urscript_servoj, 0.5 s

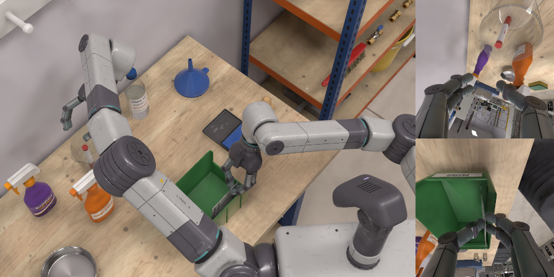R joints 87 -5 -75 98 97 -87 -125, 340 245 1046, -31 28 -91, -68 -74 0, 0, tips 0 -8 145, 12 8 146, -12 8 146. L joints -32 137 12 63 -82 103 -125, 488 651 1140, -48 55 -69, -50 -81 -31, 40, tips 0 29 146, 12 -28 147, -12 -28 147. Torso joints 255. Camera -355 321 2529, 50 -1 -87, -5 -100 -2
servoj([1.5175, -0.0899, -1.3020, 1.7072, 1.6888, -1.5181, -2.1862]) # right
rq_move(255) # right
set_thumb([0.000, -0.008, 0.145]) # right
set_index([0.012, 0.008, 0.146]) # right
set_middle([-0.012, 0.008, 0.146]) # right
servoj([-0.5669, 2.3917, 0.2136, 1.1035, -1.4243, 1.8022, -2.1765]) # left
rq_move(175) # left
set_thumb([0.000, 0.029, 0.146]) # left
set_index([0.012, -0.028, 0.147]) # left
set_middle([-0.012, -0.028, 0.147]) # left
set_torso([0.255])

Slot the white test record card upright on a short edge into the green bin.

servoj([1.5184, -0.0892, -1.3000, 1.7090, 1.6902, -1.5196, -2.1843]) # right
rq_move(247) # right
set_thumb([0.000, -0.011, 0.145]) # right
set_index([0.012, 0.011, 0.146]) # right
set_middle([-0.012, 0.011, 0.146]) # right
rq_move(174) # left
set_thumb([0.000, 0.029, 0.145]) # left
set_middle([-0.012, -0.028, 0.146]) # left
